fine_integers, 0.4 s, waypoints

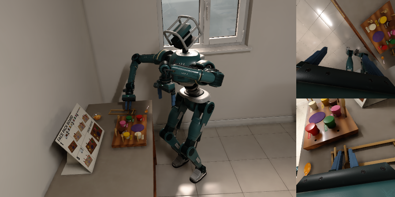R 450 -254 41, 53 55 -64, 71 -70 0, 20. L 469 299 351, 0 0 -100, 0 -100 0, 110. Base. Camera 1215 1235 1017, -48 -74 -47, -81 59 -9
44994,-25350,4116,-23832,-10023,-11074,1954,46950,29920,35081,-31415,-2,4,11000,0,0,0

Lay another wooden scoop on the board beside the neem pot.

44855,-24977,1873,-23827,-10028,-11086,1954,46950,29917,35088,-31415,-1,3,11000,22,28,0
